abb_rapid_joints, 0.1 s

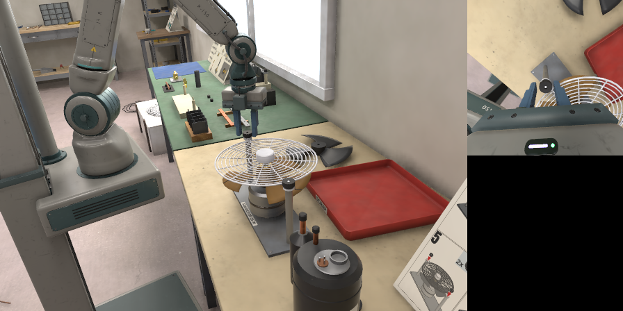R joints 29 15 6 124 -2 40 -63, 418 -160 174, 0 0 -100, 66 -75 0, 34. Torso joints 513. Camera -35 -970 560, 40 80 -44, 87 -48 -8
MoveAbsJ [29.5,15.4,6.0,124.5,-2.4,40.3,-62.9], vmax, fine, tool0;
g_MoveTo 34.4;
Set_torso [513.3];

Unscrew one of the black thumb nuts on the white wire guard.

MoveAbsJ [23.9,15.3,-0.3,124.5,0.1,40.2,-32.9], vmax, fine, tool0;
